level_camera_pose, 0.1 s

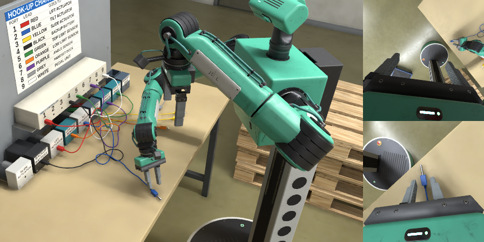R -19 1110 1208, 21 93 -29, -80 -1 -60, 32. L 23 565 896, 0 100 0, -25 0 97, 110. Base. Camera 1968, 4 56 83, 100 -8 0
R495778552521593471420499440032 L506641474500600500475500597110 B500500500

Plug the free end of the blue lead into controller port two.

R495779552
